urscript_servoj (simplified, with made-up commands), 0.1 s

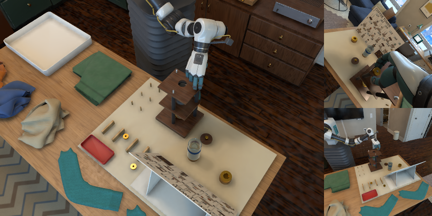R joints 49 -15 73 -40 -96 43, 614 -189 287, 0 1 -100, 67 -74 -1, 33, tips 14 23 124, 24 71 126, 6 71 126, -10 41 65, -22 40 58. Torso joints 417. Base. Camera 1193 -683 1199, -50 27 -83, 51 86 -3
servoj([0.8480, -0.2572, 1.2824, -0.6936, -1.6842, 0.7486])
rq_move(167)
set_thumb([0.014, 0.023, 0.124])
set_index([0.024, 0.071, 0.126])
set_middle([0.006, 0.071, 0.126])
set_ring([-0.010, 0.041, 0.065])
set_little([-0.022, 0.040, 0.058])
set_torso([0.417])
set_base([0.000, 0.000, 0.0000])

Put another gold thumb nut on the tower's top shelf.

servoj([0.8645, -0.2526, 1.2890, -0.6893, -1.7033, 0.7360])
rq_move(166)
set_ring([-0.010, 0.041, 0.066])
set_little([-0.021, 0.040, 0.059])
set_base([0.000, 0.000, -0.0001])
